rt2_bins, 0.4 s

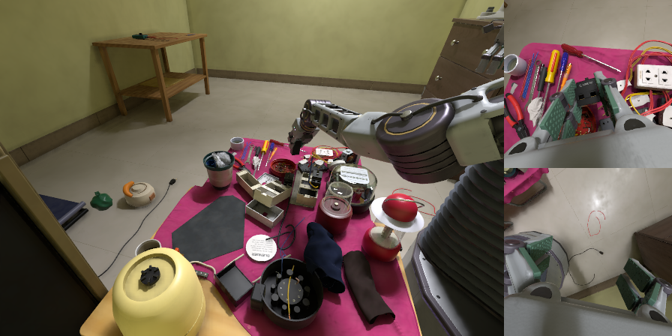R 465 -366 381, 0 0 -100, 0 -100 0, 112. L 775 218 105, 57 -19 -80, -32 -95 -1, 32. Camera 128 787 567, 71 -40 -58, -48 -88 0

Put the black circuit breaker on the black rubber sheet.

0 128 128 128 128 128 128 0 124 145 164 128 127 136 255
